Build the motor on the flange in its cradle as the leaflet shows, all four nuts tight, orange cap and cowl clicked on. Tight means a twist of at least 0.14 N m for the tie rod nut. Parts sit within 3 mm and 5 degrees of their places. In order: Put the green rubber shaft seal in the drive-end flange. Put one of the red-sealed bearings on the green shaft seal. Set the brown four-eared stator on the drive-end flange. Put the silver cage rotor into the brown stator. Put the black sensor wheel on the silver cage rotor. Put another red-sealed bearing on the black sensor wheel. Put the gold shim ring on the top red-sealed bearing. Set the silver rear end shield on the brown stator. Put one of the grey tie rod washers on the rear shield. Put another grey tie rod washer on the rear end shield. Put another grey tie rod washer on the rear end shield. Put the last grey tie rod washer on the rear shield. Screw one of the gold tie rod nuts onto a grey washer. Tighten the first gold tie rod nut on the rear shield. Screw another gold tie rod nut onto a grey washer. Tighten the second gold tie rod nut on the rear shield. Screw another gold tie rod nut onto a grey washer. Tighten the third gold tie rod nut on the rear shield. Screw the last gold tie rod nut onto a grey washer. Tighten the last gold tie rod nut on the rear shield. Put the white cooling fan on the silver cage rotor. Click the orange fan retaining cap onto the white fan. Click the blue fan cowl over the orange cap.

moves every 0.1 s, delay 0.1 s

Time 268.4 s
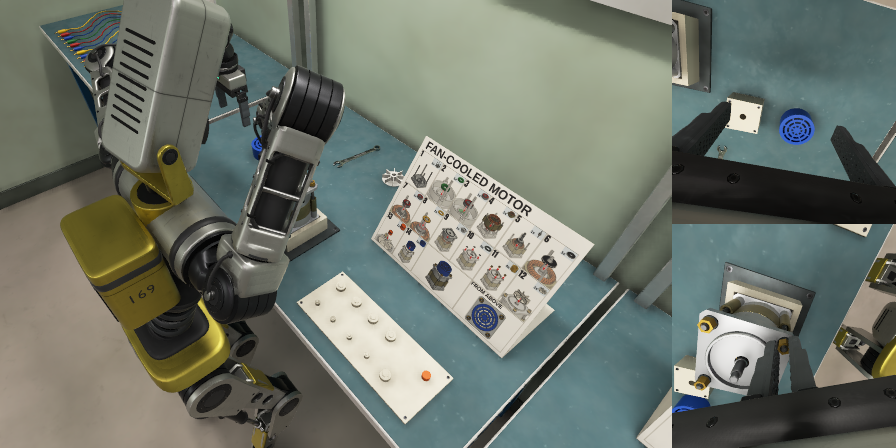C547 R470676433500600501462500408012e489580376 L432664500500600500437501578110e363628498

hold
R500500500499500500514
R500500500500500500509
R500500500500500500500
hold
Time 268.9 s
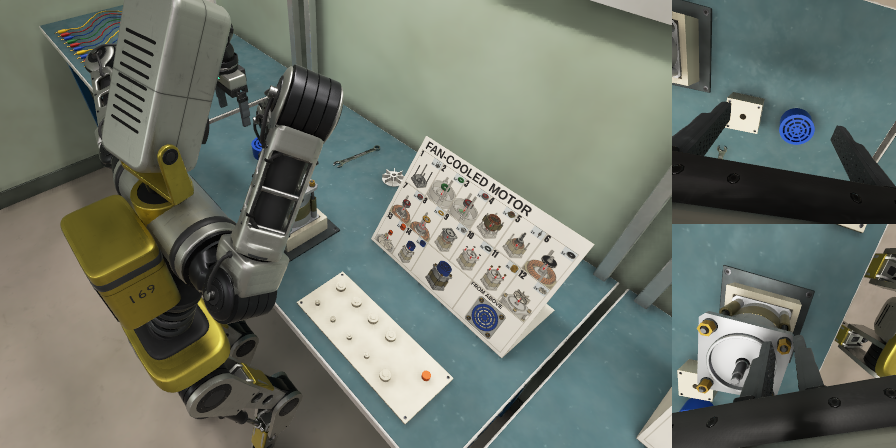C547 R470676433500600500461500408021e489580376 L432664500500600500437501578110e363628498

hold
hold
R500499500500487500500
R500499500500465500500
R500500500500450500500
R500500500500444500500
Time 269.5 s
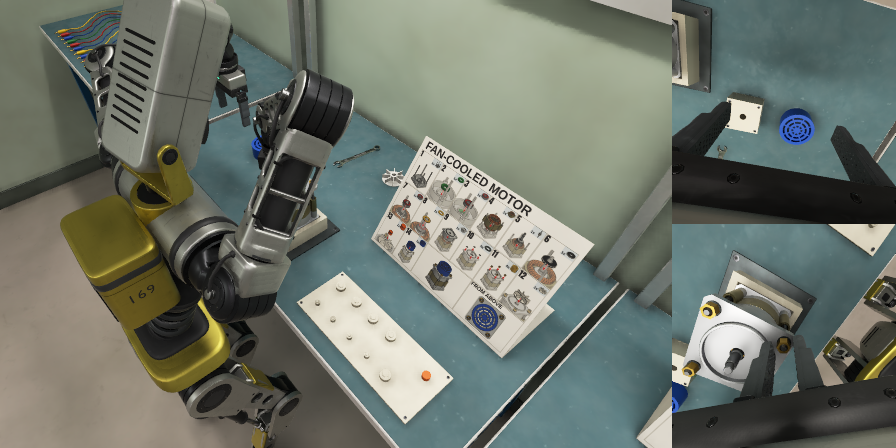C547 R469675432500600500504500400021e496583376 L432664500500600500437501578110e363628498

R500500500500443500500
R500500500500444500500
R500500500500444500500
R500500500500444500500e517517502
R500500500500444500500
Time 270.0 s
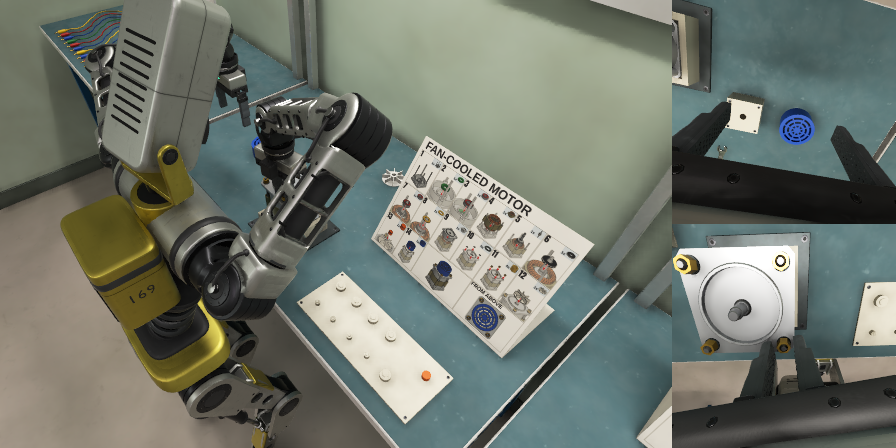C547 R469675432500600500589500454021e507593378 L432664500500600500437501578110e363628498

R500500500501444500500
R500500500500443500500
R500501500500443500500e512516504
R500501501500444500500
R500500500500444500500
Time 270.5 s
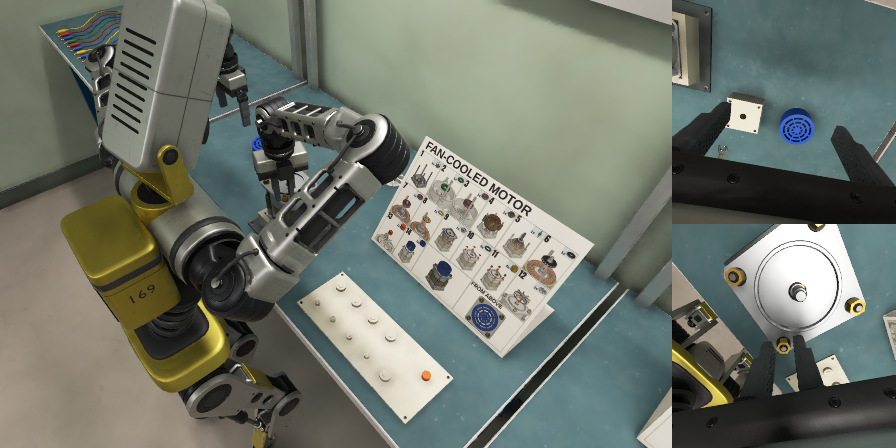C547 R470675433500600500585500553021e515602379 L432664500500600500437501578110e363628498

R500500500500444500500
R500500500500443500500e507515503
R500500500500443500500
R500500500500444500500
R500500500500444500500
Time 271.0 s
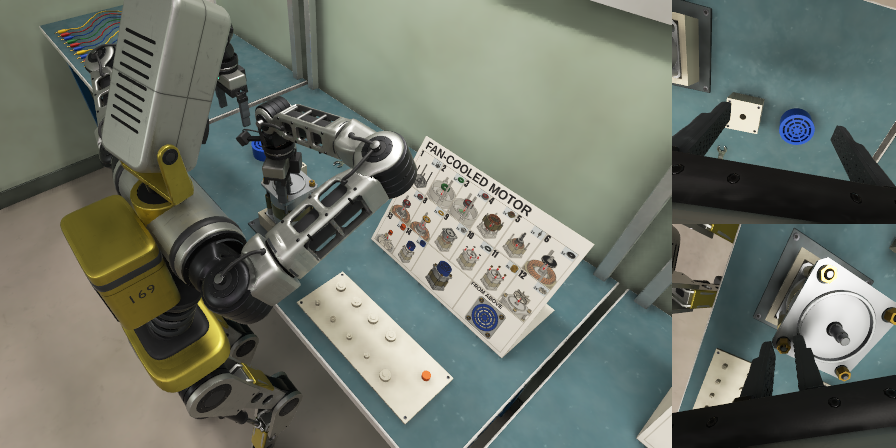C547 R469675433500600500496500600021e519611381 L432664500500600500437501578110e363628498

R500500500500443500500e504512503
R500501500500443500500
R500501500500444500500
R500500499500444500500
R500500500500443499500
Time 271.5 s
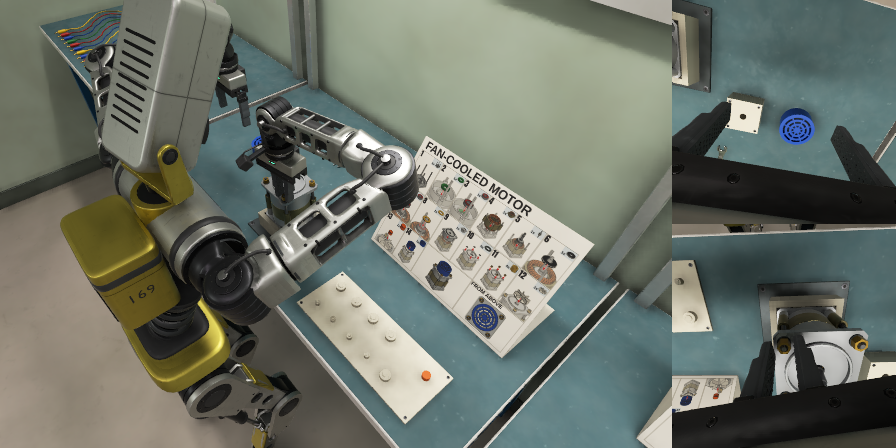C547 R470675433500600500412500547021e522619382 L432664500500600500437501578110e363628498

R500500500500450499500e501508503
R500500500500461500500
R500500500500475500500
R500500500500489500500
hold
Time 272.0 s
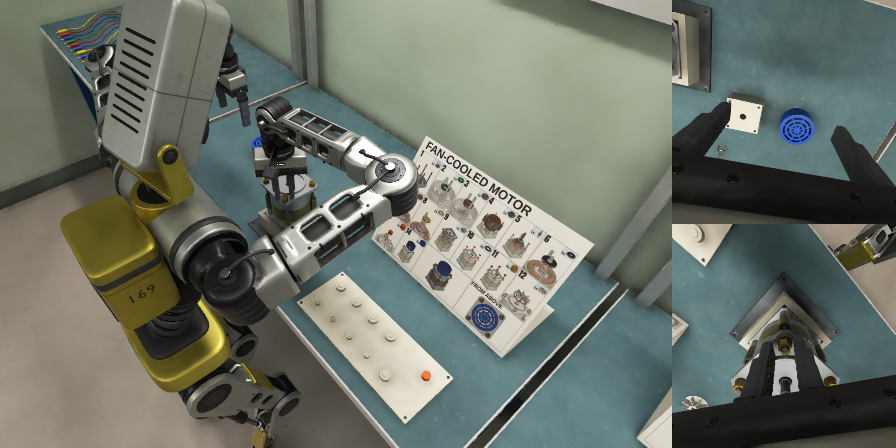C547 R470675433500600500401500487021e522622383 L432664500500600500437501578110e363628498

hold
R500500500500500500479
hold
hold
hold
R500500500500504500500
